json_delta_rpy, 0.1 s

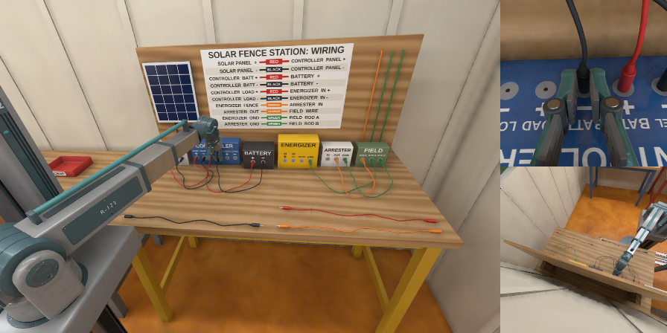R 285 748 59, 1 37 -93, -100 0 -1, 11. Base. Camera 596 -264 673, -13 83 -54, 99 12 -5

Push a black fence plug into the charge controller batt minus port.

{"arm": {"grip": 0.00}}
